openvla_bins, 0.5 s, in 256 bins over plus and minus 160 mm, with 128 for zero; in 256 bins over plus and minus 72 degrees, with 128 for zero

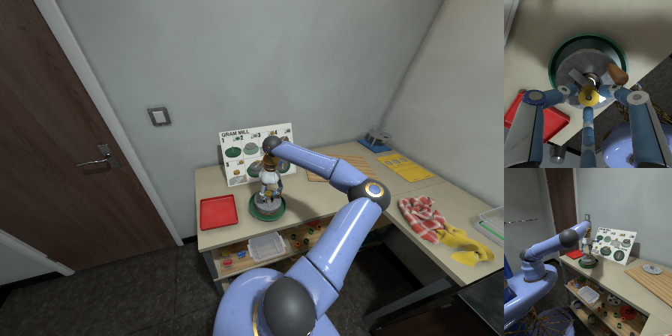R 74 113 769, 0 77 63, 43 57 -70, 39, tips 0 -28 146, 22 14 146, -24 15 146. Base. Camera 683, 0 -77 -64

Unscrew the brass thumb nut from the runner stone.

129 120 120 128 143 140 82 128 128 128 128 128 128 128 127 128 128 128 128
